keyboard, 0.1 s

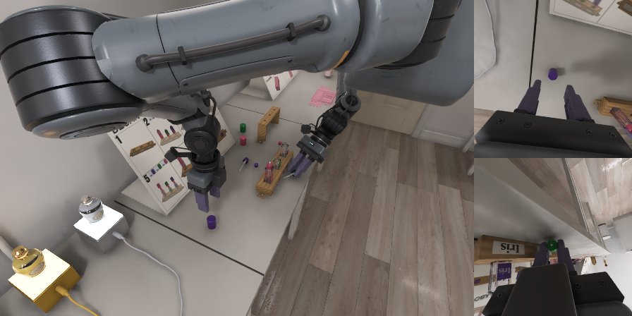R 203 617 673, -59 71 -38, 54 -1 -84, 20. L -70 527 463, 0 100 0, 46 0 89, 46. Camera 1440, 0 64 77, 100 0 0

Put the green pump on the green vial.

R> d1 r7 x5
